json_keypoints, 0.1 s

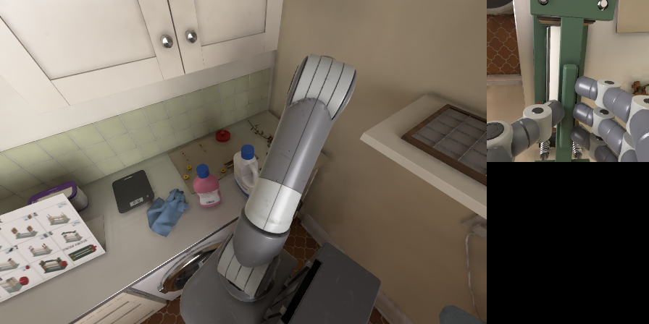R 268 -585 235, 9 -3 -99, 95 -30 10, 8, tips 0 -16 175, 30 15 178, 0 15 178, -30 15 178. Base. Head -49 49. Camera -9 97 861, 43 -49 -76, -75 -66 0
{"arm": {"points": [256.8, -580.9, 354.7, 255.1, -580.5, 233.9, 281.3, -588.9, 236.7], "thumb": [0.0, -16.0, 174.8], "index": [30.3, 15.3, 177.5], "middle": [0.0, 15.0, 177.7], "ring": [-30.3, 14.7, 177.6]}, "base": [0.0, 0.0, 0.000], "head": [-0.849, 0.860]}

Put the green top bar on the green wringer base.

{"arm": {"points": [256.9, -579.5, 351.5, 258.8, -580.5, 231.1, 277.8, -586.5, 233.1], "thumb": [0.0, 10.0, 161.8], "index": [30.3, -0.7, 170.5], "middle": [0.0, -1.0, 170.7], "ring": [-30.3, 0.5, 171.8]}, "head": [-0.847, 0.861]}
